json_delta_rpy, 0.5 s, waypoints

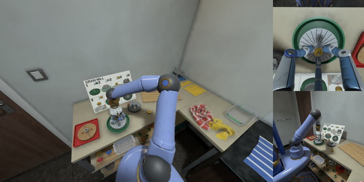R 447 60 68, 0 0 -100, 49 87 0, 33, tips 0 -25 146, 20 11 146, -21 12 146. Base. Camera 16 113 682, 69 -35 -64, -45 -89 0

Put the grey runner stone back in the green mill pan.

{"arm": {"position": {"x": 0.1, "y": 0.1, "z": 10.8}, "rotation": {"roll": 0.0, "pitch": 0.0, "yaw": 0.8}, "grip": 0.27, "thumb": {"thumb_x": 0.0, "thumb_y": -1.3, "thumb_z": 0.0}, "index": {"index_x": 3.1, "index_y": 1.9, "index_z": 1.0}, "middle": {"middle_x": -1.8, "middle_y": 1.8, "middle_z": 1.0}}, "base": {"forward": -0.1, "left": 0.3, "turn_left": 0.0}}
